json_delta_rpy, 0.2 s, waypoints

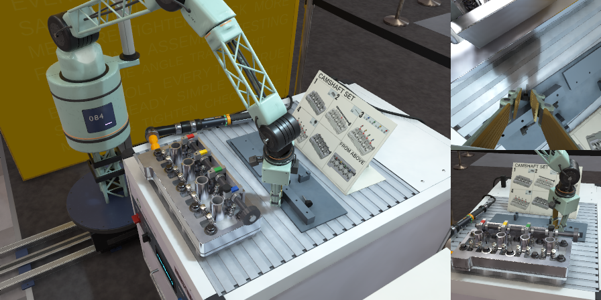R 855 394 41, -15 17 -97, -71 66 23, 26. Camera 1572 -217 995, -67 39 -63, 50 87 0

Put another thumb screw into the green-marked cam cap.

{"arm": {"position": {"x": -0.1, "y": -0.2, "z": 0.0}, "rotation": {"roll": 0.0, "pitch": -0.1, "yaw": 0.0}, "grip": 0.00}}
